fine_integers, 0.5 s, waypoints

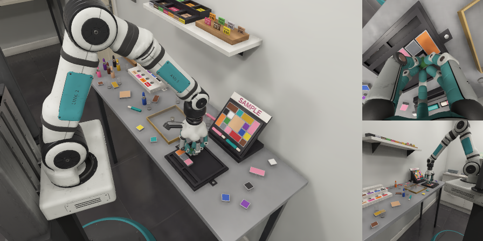R 479 51 46, -2 -1 -100, 96 28 -2, 17, tips 0 -17 145, 18 -6 147, 9 14 145, -10 14 145, -15 -4 147. Base. Camera 198 -593 826, 25 70 -67, 94 -34 0
47945,5058,4562,-18783,-25073,214,1743,0,-1697,14524,1801,-606,14671,865,1373,14503,-959,1398,14529,-1484,-415,14651,0,0,0

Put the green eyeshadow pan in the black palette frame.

47134,5279,3438,-18776,-25108,302,1771,0,-1898,14551,1507,-492,14471,967,1373,14489,-1062,1395,14527,-1279,-383,14446,2,-4,0
